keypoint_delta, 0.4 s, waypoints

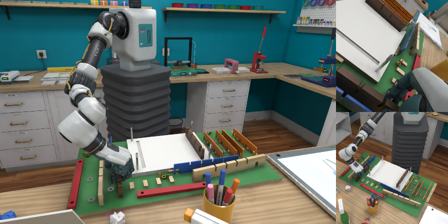R -148 468 565, 0 100 0, 96 0 27, 6, tips 15 35 124, 23 56 126, 6 56 125, -9 40 59, -21 39 53. Base. Camera 522, 1 39 92, 100 -2 0

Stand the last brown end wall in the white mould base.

R502430502505500501493500498t503525490i498485494m499490495r499501498l500501499
